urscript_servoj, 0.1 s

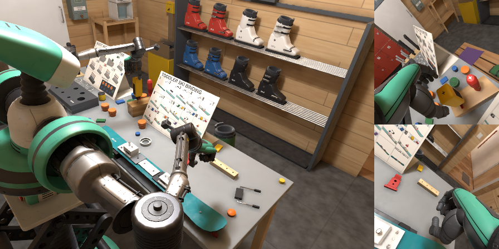R joints 41 94 -37 134 63 -60 50, 430 -298 176, 1 1 -100, 100 1 1, 7, tips 17 31 106, 18 63 107, 7 44 74, -10 40 66, -21 39 60. L joints 104 38 -92 62 54 -100 95, 643 377 248, 3 4 -100, -23 -97 -4, 72, tips 15 -3 124, 21 -90 126, 4 -90 126, -13 -91 122, -28 -91 109. Torso joints 256. Base. Camera -128 -750 817, 61 57 -55, 71 -71 5
servoj([0.7206, 1.6349, -0.6405, 2.3462, 1.1016, -1.0424, 0.8806]) # right
rq_move(236) # right
set_thumb([0.017, 0.031, 0.106]) # right
set_index([0.018, 0.063, 0.107]) # right
set_middle([0.007, 0.044, 0.074]) # right
set_ring([-0.010, 0.040, 0.066]) # right
set_little([-0.021, 0.039, 0.060]) # right
servoj([1.8133, 0.6630, -1.5992, 1.0785, 0.9484, -1.7435, 1.6623]) # left
rq_move(63) # left
set_thumb([0.015, -0.003, 0.124]) # left
set_index([0.021, -0.090, 0.126]) # left
set_middle([0.004, -0.090, 0.126]) # left
set_ring([-0.013, -0.091, 0.122]) # left
set_little([-0.028, -0.091, 0.109]) # left
set_torso([0.256])
set_base([0.000, 0.000, 0.0000])

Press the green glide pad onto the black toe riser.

rq_move(237) # right
set_thumb([0.017, 0.032, 0.107]) # right
set_index([0.017, 0.062, 0.107]) # right
set_middle([0.007, 0.043, 0.074]) # right
rq_move(15) # left
set_thumb([0.015, 0.008, 0.124]) # left
set_index([0.023, -0.102, 0.126]) # left
set_middle([0.006, -0.100, 0.126]) # left
set_ring([-0.012, -0.050, 0.103]) # left
set_little([-0.024, -0.061, 0.109]) # left
set_base([0.000, 0.000, -0.0002])
